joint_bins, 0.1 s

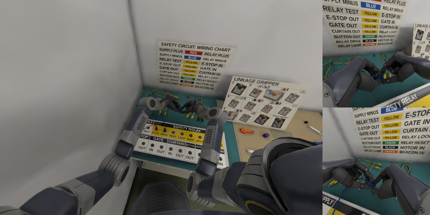R joints -34 11 64 98 33 -69 2, 517 -227 120, 26 63 -73, 92 -38 -1, 2, tips 15 34 125, 16 58 126, 7 45 63, -10 43 56, -22 42 51. L joints -26 37 -7 60 37 -52 14, 525 -202 128, -26 -62 -74, -92 39 0, 3, tips 14 -37 124, 24 -57 126, 6 -53 124, -10 -40 61, -21 -40 56. Torso joints 702. Base. Head -11 52. Camera 108 -16 707, 61 -12 -78, -19 -98 0

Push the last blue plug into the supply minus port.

128 128 128 128 128 128 128 14 128 127 128 128 129 128 128 128 128 128 128 128 128 128 128 128 128 128 128 128 128 128 0 128 128 128 128 128 128 128 128 128 128 128 128 128 128 127 128 128 128 128 128 128
